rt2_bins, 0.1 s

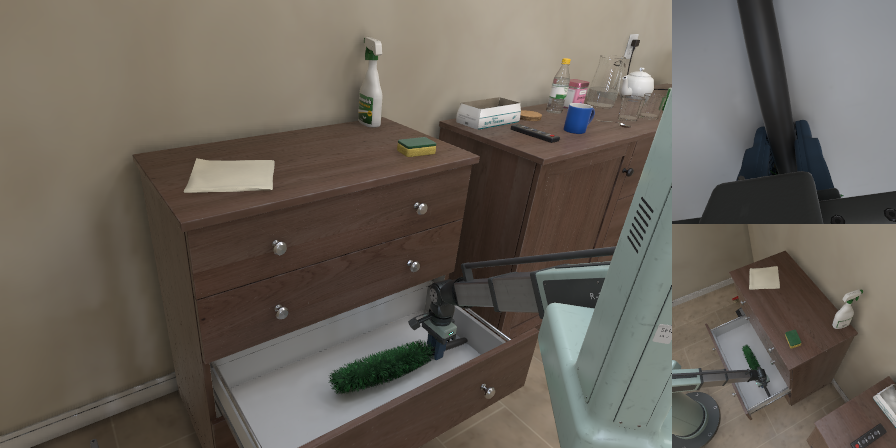R 562 364 345, 0 -1 -100, -71 -70 1, 22. Camera -583 432 1355, 86 19 -47, 23 -97 3

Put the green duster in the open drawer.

0 128 128 128 128 128 128 120
